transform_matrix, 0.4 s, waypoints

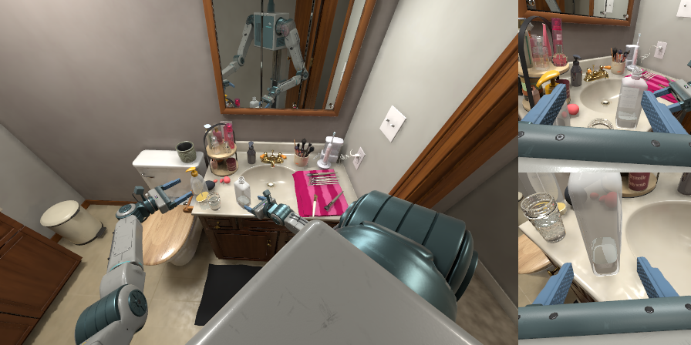R 531 -397 98, 87 0 -50, 0 -100 0, 79. L 705 -157 254, 3 -100 -5, -100 -3 0, 94. Camera 114 -57 847, 52 -48 -70, -67 -74 0
right matrix: 0.500 0.003 0.866 0.531 0.000 -1.000 0.004 -0.397 0.866 -0.002 -0.500 0.098; gripper: 0.079
left matrix: 0.005 -0.999 0.034 0.705 -0.051 -0.034 -0.998 -0.157 0.999 0.004 -0.051 0.254; gripper: 0.094

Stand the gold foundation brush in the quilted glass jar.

right matrix: 0.543 0.080 0.836 0.519 0.113 -0.993 0.021 -0.398 0.832 0.083 -0.548 0.098; gripper: 0.075
left matrix: 0.006 -0.999 0.034 0.706 -0.051 -0.034 -0.998 -0.157 0.999 0.004 -0.051 0.255
